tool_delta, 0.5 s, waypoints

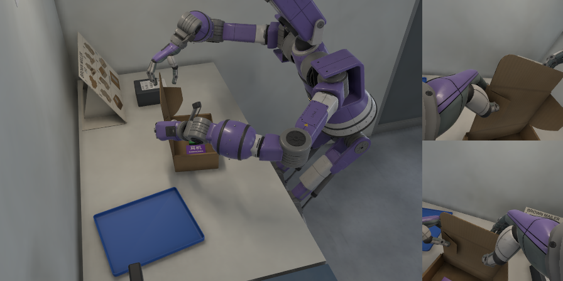R -172 767 1260, 3 95 -31, -99 -1 -14, 52, tips 15 13 125, 21 80 125, 4 80 125, -13 82 122. L -161 871 1124, -11 57 81, 99 0 14, 1, tips 16 -36 124, 20 -53 125, 5 -52 123, -12 -52 120. Base. Camera 1063, 0 64 77, 100 0 0

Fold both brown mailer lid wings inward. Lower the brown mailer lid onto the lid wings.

R414493476499540500496t500501500i500499500m500497500r500498500 L499500501500500500499t507461478i500521489m500514491r500504498 B500500500
